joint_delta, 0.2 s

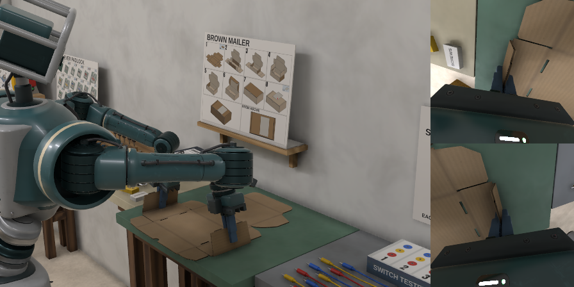R joints 85 30 -103 90 79 -86 64, 482 -170 33, 0 -23 -97, -2 -97 23, 2. L joints 84 29 -105 88 79 -84 61, 487 174 21, 0 23 -97, -2 -97 -23, 2. Torso joints 373. Base. Camera -481 -1338 768, 59 75 -30, 78 -62 -2

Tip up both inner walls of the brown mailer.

R508444464478492459530498 L507457476489486448539498 B500500500
